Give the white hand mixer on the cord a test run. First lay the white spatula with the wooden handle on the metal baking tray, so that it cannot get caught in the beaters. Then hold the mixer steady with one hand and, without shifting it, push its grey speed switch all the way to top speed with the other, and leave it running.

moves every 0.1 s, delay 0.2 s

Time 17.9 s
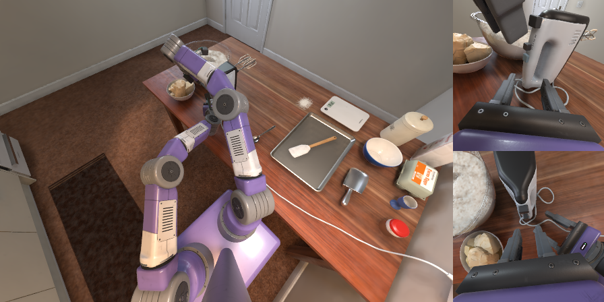C562 R472633411535588531567500425029e501594339 L482655411502525597600500498053e450615290

L500507517508501500500
L500504517507501500500
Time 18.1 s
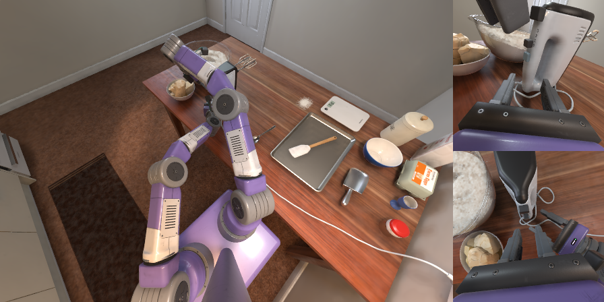C562 R472633411535588531567500425029e501594339 L482657416502516599600500497053e452623292

L501502516506500500500
L502502514504500500500
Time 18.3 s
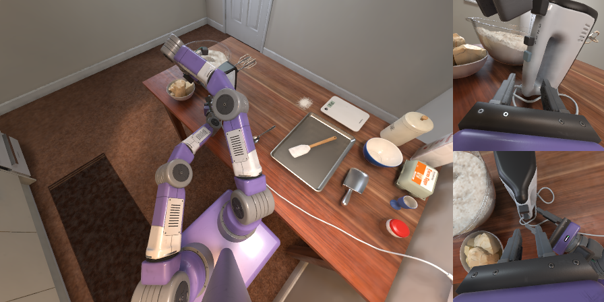C562 R472633411535588531567500425029e501594339 L482658420503512599600500497053e455630293

L500501508
L500500502501500500500
